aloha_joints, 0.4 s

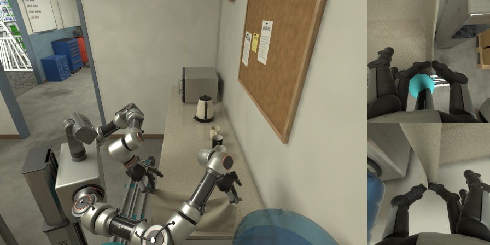R joints 105 56 -72 81 -113 103 138, 647 -453 1161, 45 -26 -85, 51 86 0, 0, tips 0 -12 144, 23 77 145, 0 5 146, -23 77 145. L joints 128 -19 -79 79 -84 84 -17, 336 -266 1163, 44 -27 -86, -51 -86 0, 0, tips 0 14 144, 23 -77 145, 0 -3 142, -23 -77 145. Torso joints 622. Base. Camera 200 -967 1877, 33 81 -48, 92 -38 0
[2.232, -0.328, -1.378, 1.386, -1.469, 1.465, -0.300, 0.00, 0.000, 0.014, 0.144, 0.023, -0.077, 0.145, 0.000, -0.003, 0.142, -0.023, -0.077, 0.145, 1.835, 0.974, -1.251, 1.412, -1.965, 1.789, 2.407, 0.00, 0.000, -0.012, 0.144, 0.023, 0.077, 0.145, 0.000, 0.005, 0.146, -0.023, 0.077, 0.145, 0.622, 0.000, 0.000, 0.000]

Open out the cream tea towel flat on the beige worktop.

[2.186, -0.269, -1.423, 1.494, -1.497, 1.441, -0.269, 0.00, 0.000, 0.003, 0.139, 0.023, -0.077, 0.145, 0.000, 0.005, 0.139, -0.023, -0.078, 0.145, 1.780, 0.938, -1.256, 1.416, -1.972, 1.746, 2.470, 0.00, 0.000, -0.001, 0.139, 0.023, 0.077, 0.145, 0.000, -0.013, 0.136, -0.023, 0.077, 0.145, 0.622, 0.000, 0.000, 0.000]
